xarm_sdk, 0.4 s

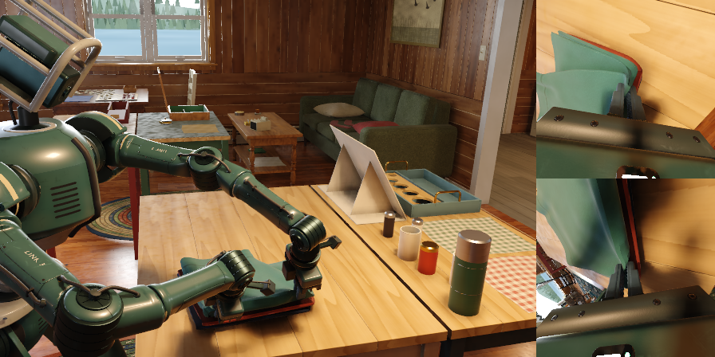R 417 20 837, -30 53 -79, 39 -69 -61, 8. L 589 122 840, -9 40 -91, 45 -80 -39, 7. Base. Camera 665 -904 1462, -14 94 -31, 99 15 1
right.set_servo_cartesian([417.2, 19.7, 837.4, -142.3, 0.1, 29.7])
right.set_gripper_position(60)
left.set_servo_cartesian([589.3, 122.4, 840.3, -156.7, -6.3, 26.8])
left.set_gripper_position(58)
base.move(0.0, 0.0, 0.0)

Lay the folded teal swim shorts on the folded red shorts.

right.set_servo_cartesian([419.8, 9.2, 836.0, -143.9, 0.4, 29.6])
right.set_gripper_position(34)
left.set_servo_cartesian([591.4, 112.8, 836.6, -158.9, -6.4, 27.1])
left.set_gripper_position(32)
base.move(-0.1, 0.0, 0.0)
